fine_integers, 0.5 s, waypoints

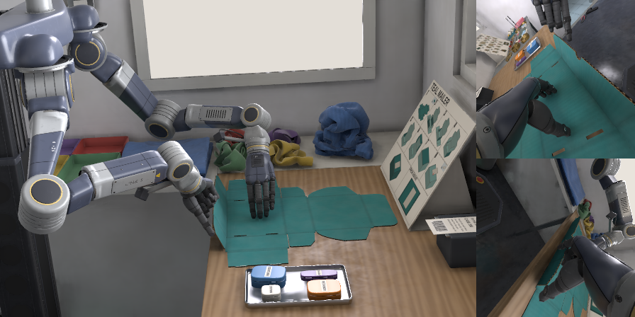R 402 -163 61, 41 1 -91, -15 99 -6, 71, tips 15 -12 123, 15 105 124, 6 43 74, -10 40 66, -22 39 60. L 515 22 17, 1 -1 -100, 0 100 -1, 85, tips 16 2 125, 21 -95 127, 4 -100 125, -12 -99 122, -28 -98 106. Base. Camera 537 -1770 810, -3 94 -34, 100 1 -6
40198,-16339,6125,-2205,27147,-363,7137,1512,-1217,12302,1516,10502,12391,629,4338,7417,-1004,3988,6598,-2176,3914,5976,51535,2187,1656,59,31335,-145,8474,1558,233,12518,2061,-9469,12652,352,-10014,12497,-1244,-9886,12160,-2793,-9770,10582,0,0,0

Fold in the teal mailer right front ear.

40139,-21891,3676,871,29217,1996,7137,1493,-1193,12310,1520,10519,12417,635,4327,7479,-1005,3988,6587,-2154,3924,5977,51371,2244,537,110,31408,-107,6910,1551,-582,12608,2061,-9304,12624,451,-9611,12498,-1248,-9869,12162,-2820,-9909,10557,-1,2,0
